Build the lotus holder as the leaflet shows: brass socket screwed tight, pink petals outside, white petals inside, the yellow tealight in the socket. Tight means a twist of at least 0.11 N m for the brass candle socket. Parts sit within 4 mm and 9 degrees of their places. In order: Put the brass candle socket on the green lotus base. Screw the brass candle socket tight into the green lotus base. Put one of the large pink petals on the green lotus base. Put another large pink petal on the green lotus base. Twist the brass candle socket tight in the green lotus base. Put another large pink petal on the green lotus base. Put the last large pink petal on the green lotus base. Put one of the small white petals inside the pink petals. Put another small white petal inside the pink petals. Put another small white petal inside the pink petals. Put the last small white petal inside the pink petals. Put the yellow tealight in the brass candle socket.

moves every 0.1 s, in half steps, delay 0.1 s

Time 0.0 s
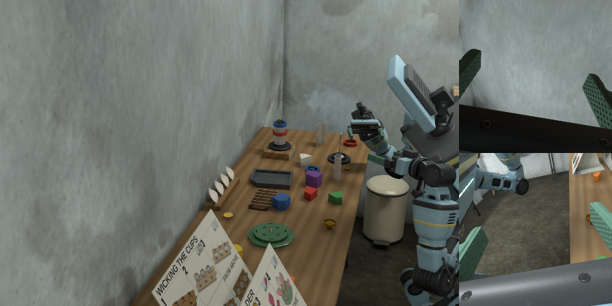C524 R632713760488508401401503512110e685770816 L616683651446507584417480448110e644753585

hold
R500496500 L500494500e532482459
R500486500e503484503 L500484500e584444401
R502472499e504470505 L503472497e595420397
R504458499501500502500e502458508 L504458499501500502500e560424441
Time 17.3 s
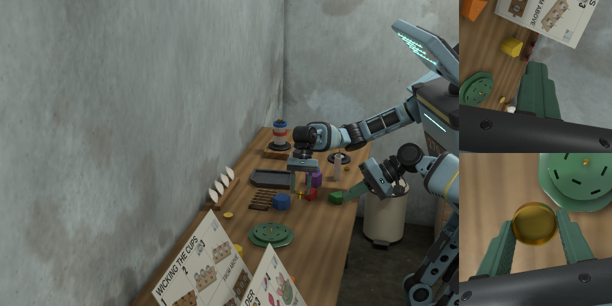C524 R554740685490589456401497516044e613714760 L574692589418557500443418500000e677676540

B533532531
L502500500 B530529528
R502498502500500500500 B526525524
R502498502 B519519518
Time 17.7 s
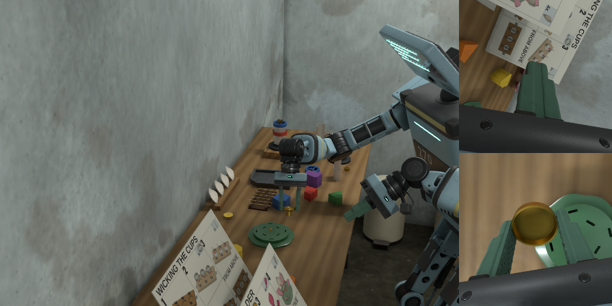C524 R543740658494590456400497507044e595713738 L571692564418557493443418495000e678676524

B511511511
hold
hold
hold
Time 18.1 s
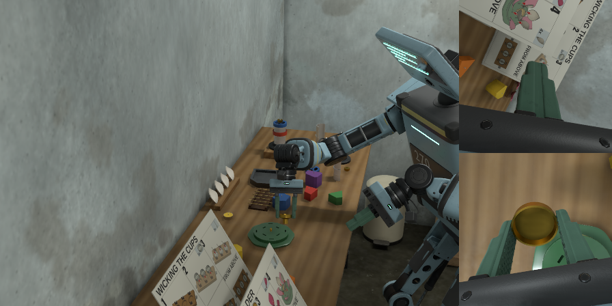C524 R541740652495589456400497505044e592713733 L571692559418557491443418494000e678676520

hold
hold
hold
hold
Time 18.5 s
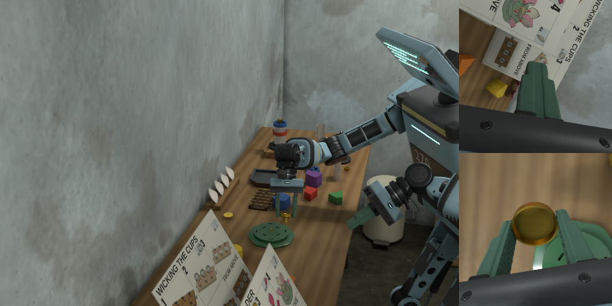C524 R541740652495589456400497505044e592713733 L571692559418557491443418494000e678676521

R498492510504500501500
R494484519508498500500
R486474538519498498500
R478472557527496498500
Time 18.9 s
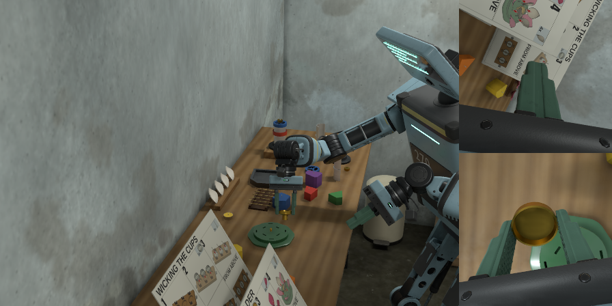C524 R539737656495592462400497504044e590710733 L571692559418557491443418494000e678676521

R469488579535494497500
R463514594540494496500
R468546583540496496500
R477570560536496495500
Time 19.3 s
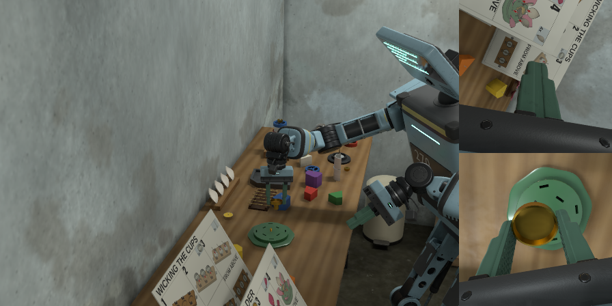C524 R532739674499599489400499500044e586701734 L571692559418557491443418494000e678676521

R487576532523496497500
R495566513510498500500
R499548506
R500530502
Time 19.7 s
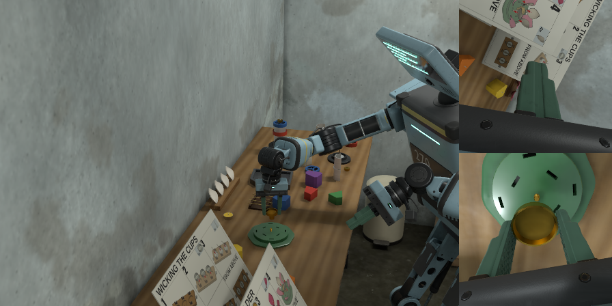C524 R530753679500600500400500498044e587704732 L571692559418557491443418494000e678676521

R500514500
hold
R500500500
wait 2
R500504498
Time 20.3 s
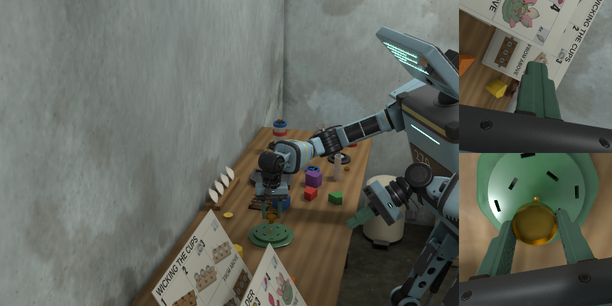C524 R530756679500600500400500498044e587705732 L571692559418557491443418494000e678676521

R499508496
R499510496
R498510498
R499510496
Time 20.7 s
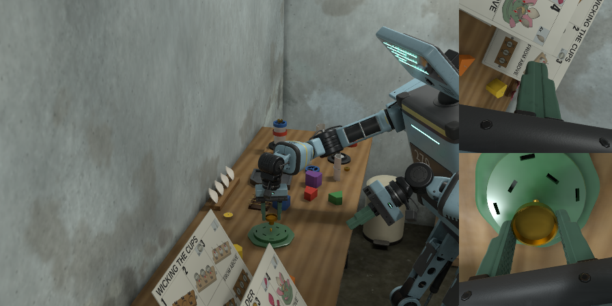C524 R530757678500600500400500498044e587705731 L571692559418557491443418494000e678676521

R499510496
R498510498
R500512500
R500510500
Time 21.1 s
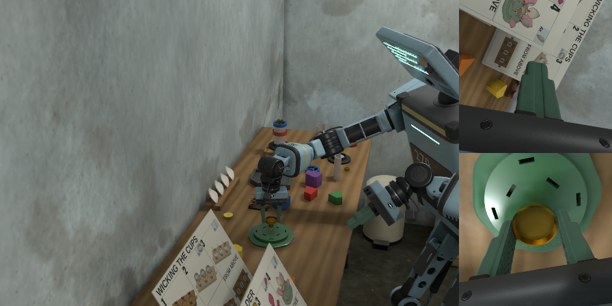C524 R530760678500600500400500498044e588706730 L571692559418557491443418494000e678676521

R500508500
R500508500
R500510500
R500510500
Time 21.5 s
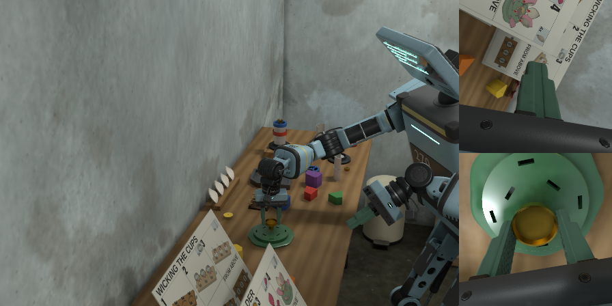C524 R530762678500600500400500498044e588706729 L571692559418557491443418494000e678676521

R500508500
R500508500
R500500500500500500500
hold
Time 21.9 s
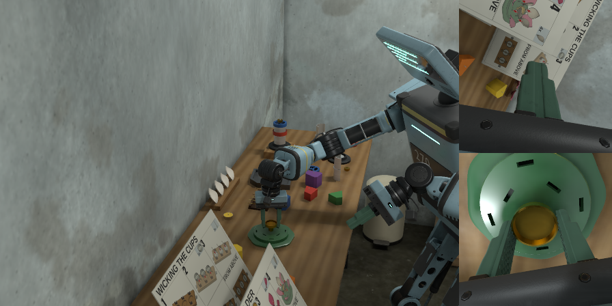C524 R530763678500600500400500498044e588707729 L571692559418557491443418494000e678676521

hold
hold
hold
hold
R502500500500542498500
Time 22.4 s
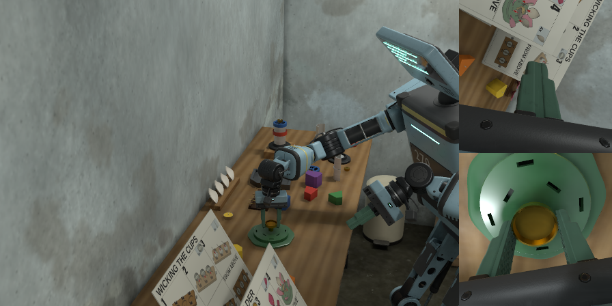C524 R530763678500600500400500498044e588707729 L571692559418557491443418494000e678676521

R504500501500584498500
R504500499500600498500
R504502499501600496500
R505502497501600496500
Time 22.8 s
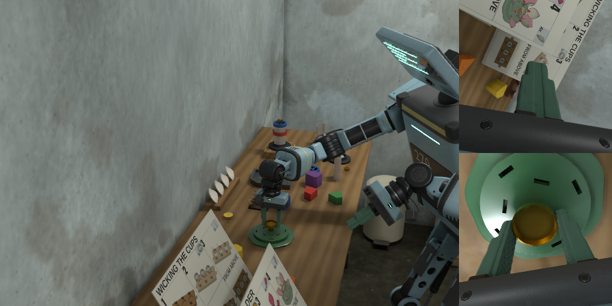C524 R530763678499600500421499561044e589709729 L571692559418557491443418494000e678676521

R505502497499600496500e509518486
R505502497499600496500
R505502495499600496500
R503502495497600497500
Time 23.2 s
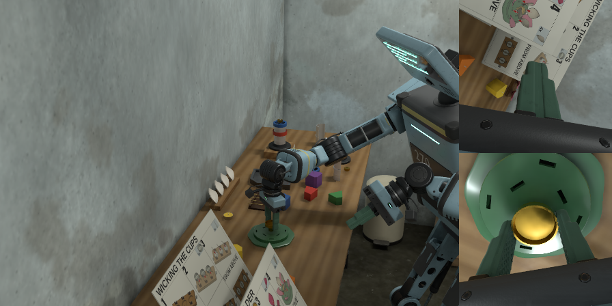C524 R531763677499600501485499599044e591712726 L571692559418557491443418494000e678676521

R503502495497600497500
R503502495497600497500
R501502494497602497500e501504494
R501502494498602498500e498496500
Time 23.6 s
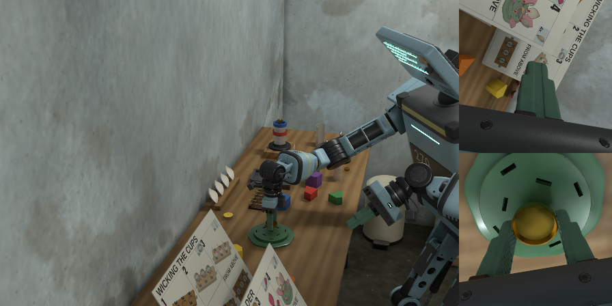C524 R531763676499600501549500587044e592714724 L571692559418557491443418494000e678676521

R499502494498600498500
R499502494498600498500e498500498
R499502496498600498500
R497502495498600498500e498496498
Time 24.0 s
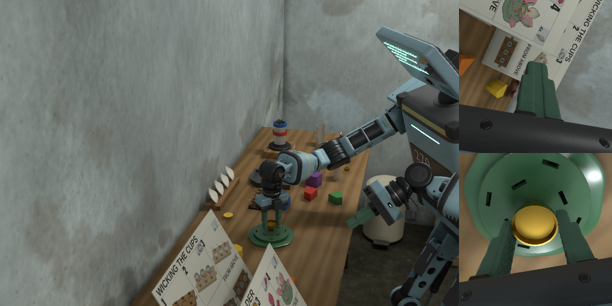C524 R530763676499600500595501530044e592713723 L571692559418557491443418494000e678676521

R497502495498592498500
R499502496498558498500
R499502496498522498500
hold
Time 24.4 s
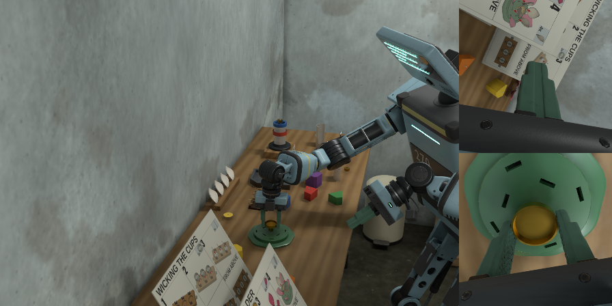C524 R530763676499600500597501476044e592713723 L571692559418557491443418494000e678676521

hold
R500500500500500500500
hold
hold
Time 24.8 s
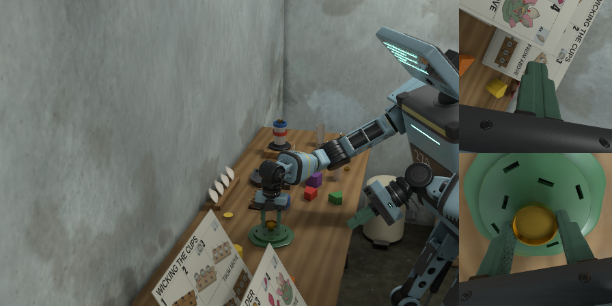C524 R530763676499600500597501475044e592714723 L571692559418557491443418494000e678676521

hold
R498500500500500500514
R498500500500500500509
hold
hold
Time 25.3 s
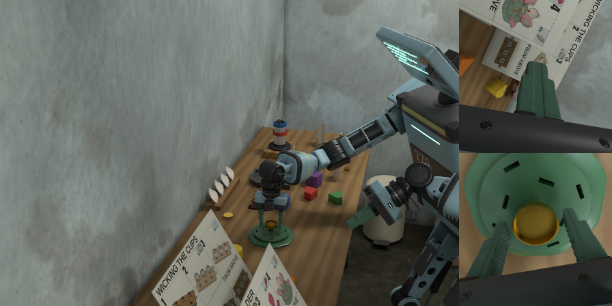C524 R529763676499600500597501475053e592713723 L571692559418557491443418494000e678676521

R502500500500498500500
R502500502498486498500
R503502507498468498500
R501500506500438500500
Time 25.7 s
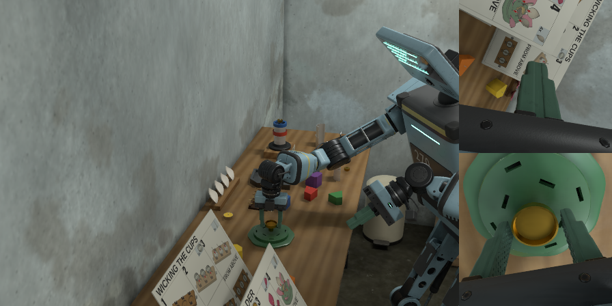C524 R530763677500600499599500487053e591713724 L571692559418557491443418494000e678676521

R502502502500410502500
R500500500500396502500
R500500500500392502500
R500498500500390502500
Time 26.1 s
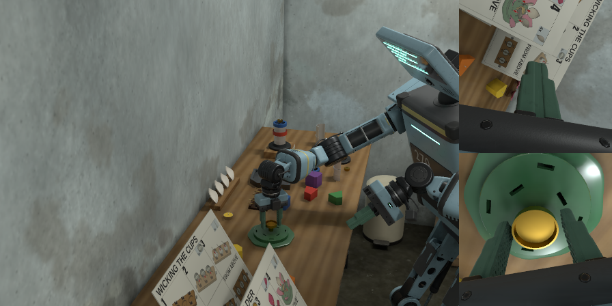C524 R530763677500600500582500557053e590710726 L571692559418557491443418494000e678676521

R502500500500390502500
R500498500500390502500
R500500500500390502500
R500500500500392502500
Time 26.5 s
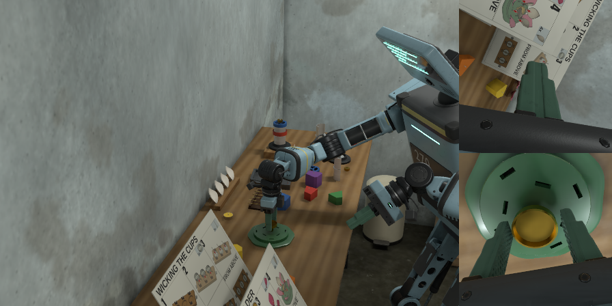C524 R530763677500600500514500599053e588707728 L571692559418557491443418494000e678676521

R500500500500392502500
R500500500500390502500
R498500500500390502500
R500500500500390502500
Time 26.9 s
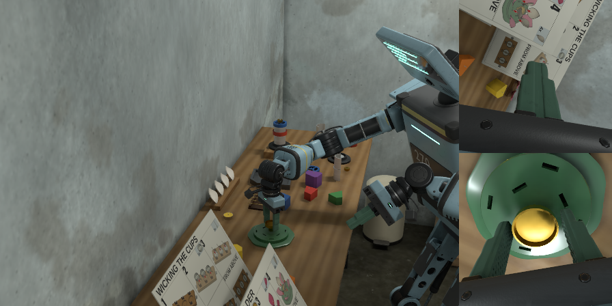C524 R530763677500600500437500578053e587704730 L571692559418557491443418494000e678676521

R500500500500390502500e498494502
R500498500500392502500
R500500498500392500500
R500500500500390500500
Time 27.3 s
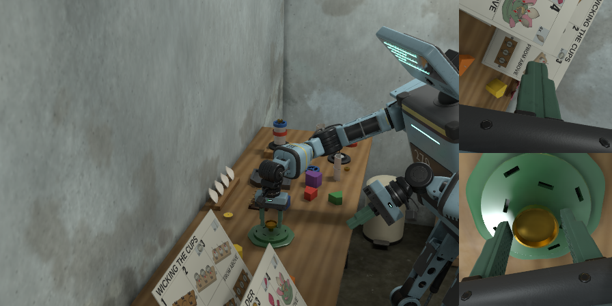C524 R530763677500600500400500507053e586702730 L571692559418557491443418494000e678676521

R500500500500390502500
R500498500500390502500
R500500500500390502500
R500500500500390502500
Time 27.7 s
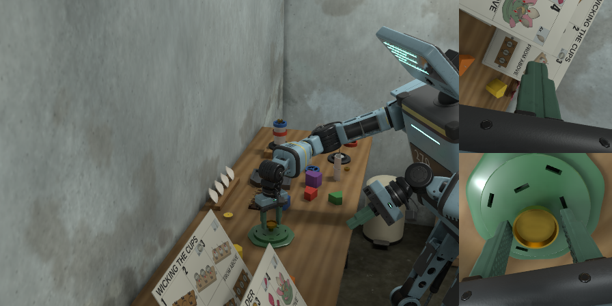C524 R530763677499600500428500431053e585700731 L571692559418557491443418494000e678676521

R500500500500390502500
R498500500500392502500
R500500500500392500500
R500498500500390502500
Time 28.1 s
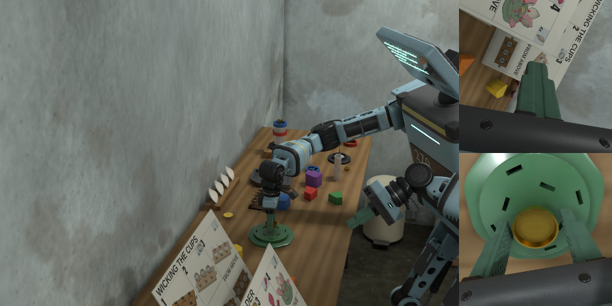C524 R530763677500600500501500400053e585697731 L571692559418557491443418494000e678676521

R500500498500392502500
R500500500500428502500
R500500500500472500500
hold
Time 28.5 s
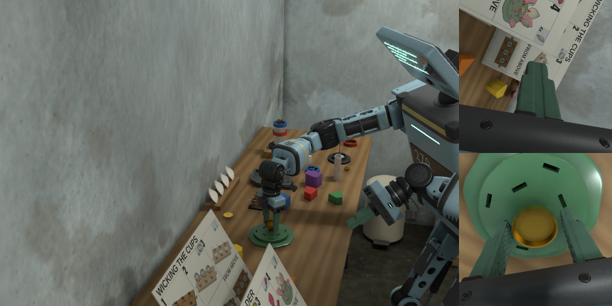C524 R530763677499600500552500415053e584696732 L571692559418557491443418494000e678676521

R500500500500500500460
R500500500500500500460
R500500500500500500460
R500500500500500500490
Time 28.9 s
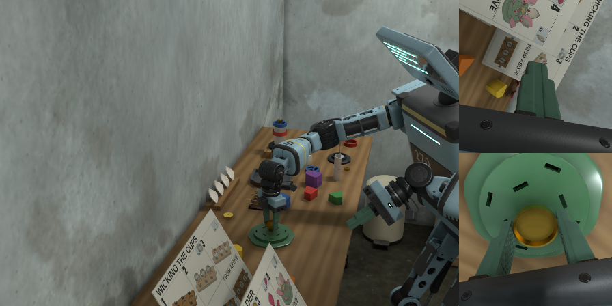C524 R530763677499600500552500415044e584696732 L571692559418557491443418494000e678676521

R500500500500504500490
R500500500500536500490
R500500500500578498500
R500500500500600498500e503514497
R500502500500606498500
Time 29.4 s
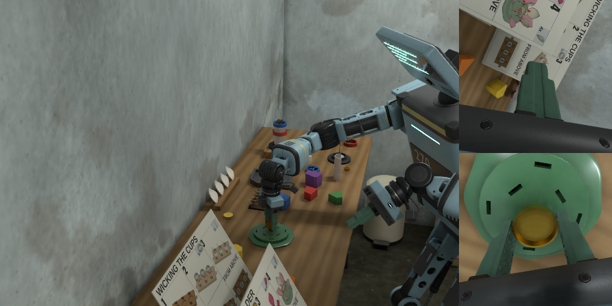C524 R530763677499600500516500401044e585698732 L571692559418557491443418494000e678676521

R500502500500606498500
R500502500500606498500
R500502500500606498500
R500502500500608498500
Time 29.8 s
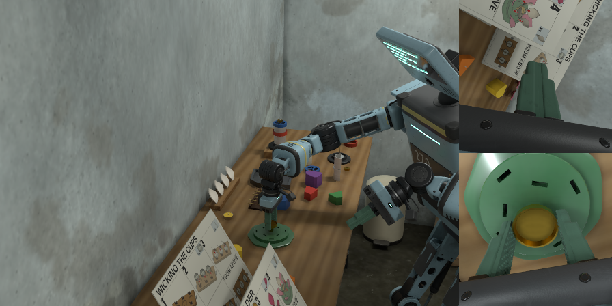C524 R530763677499600500441500419044e585700731 L571692559418557491443418494000e678676521

R500502500499608496500
R500502500499606496500
R500502500501606496500
R500502500501606496500e506514491
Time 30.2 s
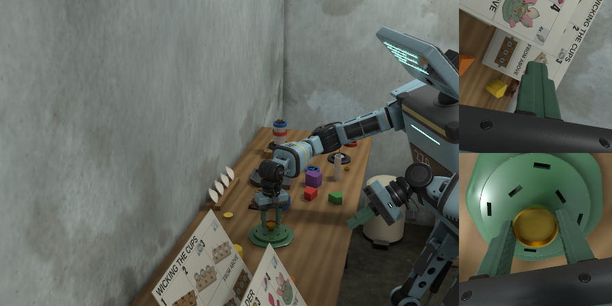C524 R530763677499600500401499486044e586701731 L571692559418557491443418494000e678676521

R500502500501606496500
R500502500501606496500
R500502500501606496500
R500502500499606496500
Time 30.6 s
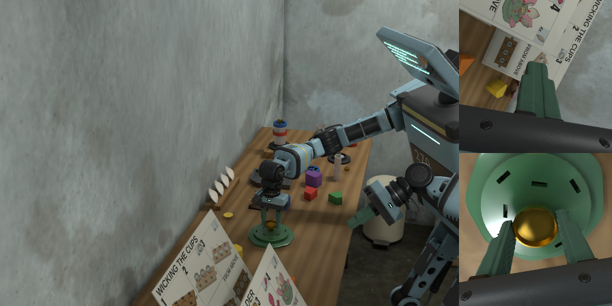C524 R530763677499600501421499561044e587704730 L571692559418557491443418494000e678676521

R500502500498608498500
R500502500498608498500
R500502500498606498500e508518493
R500502500498606498500
